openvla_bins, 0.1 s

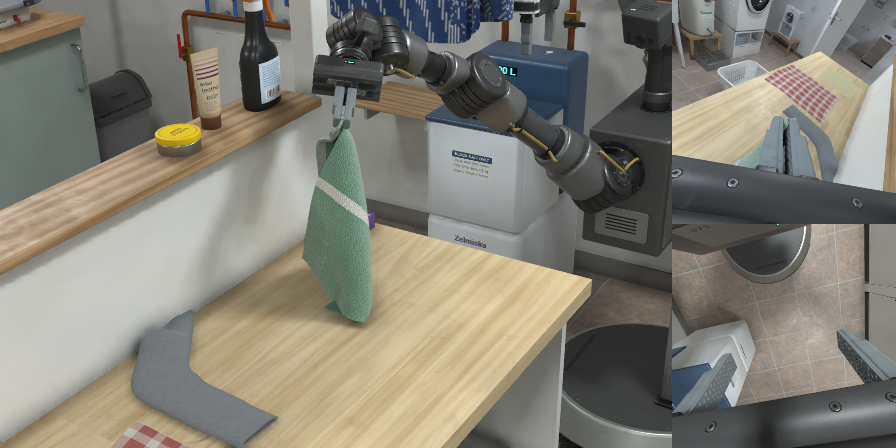R 453 -407 2292, 4 89 44, -57 39 -73, 110. L 10 -164 1593, -10 75 -65, -99 -13 0, 5. Camera 879, -4 -90 -44

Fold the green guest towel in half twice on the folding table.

128 128 128 128 128 128 255 128 128 128 128 128 128 0
